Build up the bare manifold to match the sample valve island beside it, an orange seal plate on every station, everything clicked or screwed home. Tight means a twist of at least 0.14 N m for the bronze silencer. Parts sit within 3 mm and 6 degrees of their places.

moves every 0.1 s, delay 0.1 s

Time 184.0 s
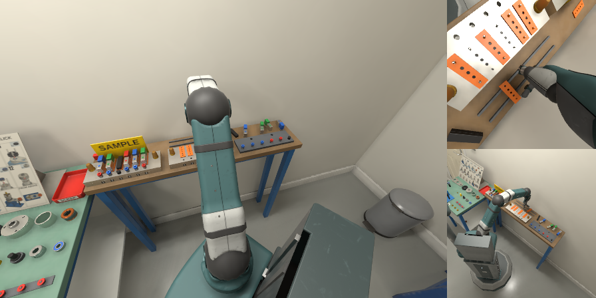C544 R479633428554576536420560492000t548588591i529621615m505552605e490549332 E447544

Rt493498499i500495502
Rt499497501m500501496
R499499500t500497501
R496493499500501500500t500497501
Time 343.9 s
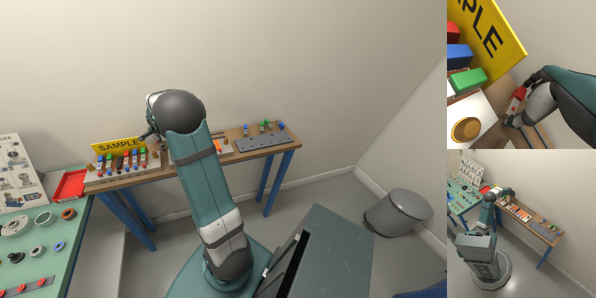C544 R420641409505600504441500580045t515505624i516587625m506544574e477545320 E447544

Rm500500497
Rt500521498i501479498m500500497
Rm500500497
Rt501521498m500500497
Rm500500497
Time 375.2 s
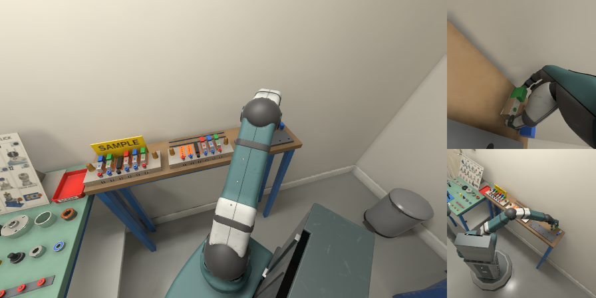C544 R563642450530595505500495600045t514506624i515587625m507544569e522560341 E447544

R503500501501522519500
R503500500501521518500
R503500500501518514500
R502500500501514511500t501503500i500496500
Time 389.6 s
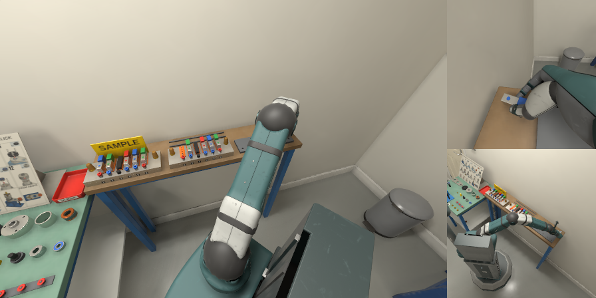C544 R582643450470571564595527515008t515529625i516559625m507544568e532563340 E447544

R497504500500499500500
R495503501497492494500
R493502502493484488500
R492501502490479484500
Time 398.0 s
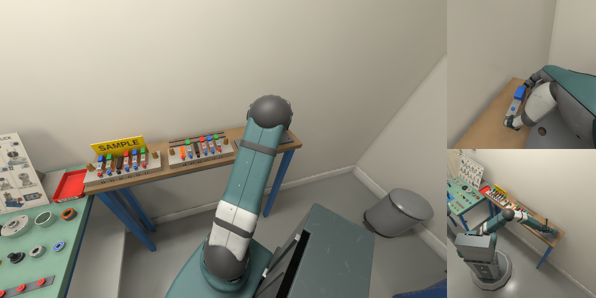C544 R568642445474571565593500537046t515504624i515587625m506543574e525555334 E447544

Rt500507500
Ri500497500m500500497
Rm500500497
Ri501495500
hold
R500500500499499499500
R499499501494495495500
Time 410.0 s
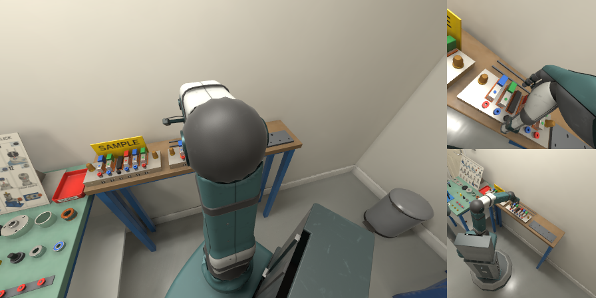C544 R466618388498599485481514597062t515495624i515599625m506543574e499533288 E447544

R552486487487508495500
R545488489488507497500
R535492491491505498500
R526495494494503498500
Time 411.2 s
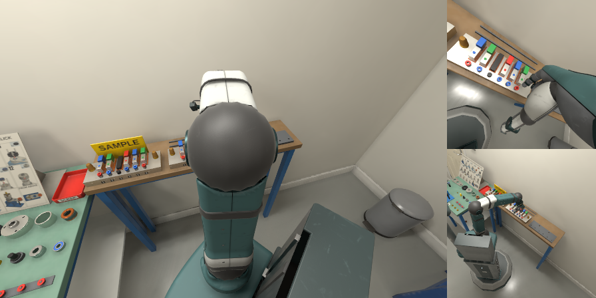C544 R493611379502593462496538592062t515495624i515599625m506543574e500533286 E447544

hold
hold
hold
hold
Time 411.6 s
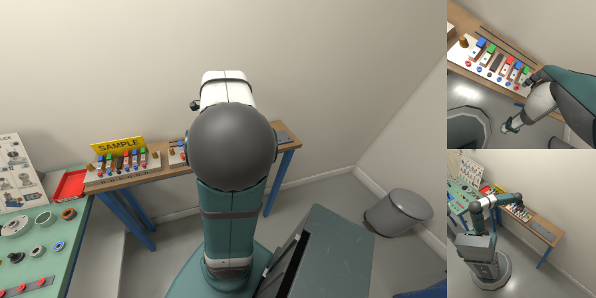C544 R493611379502593462496538592062t515495624i515599625m506543574e500533286 E447544

hold
hold
hold
hold
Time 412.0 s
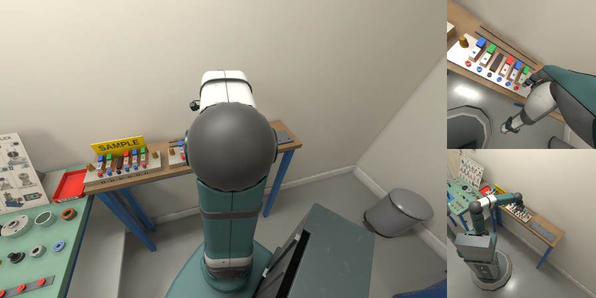C544 R493611379502593462496538592062t515495624i515599625m506543574e500533286 E447544

done
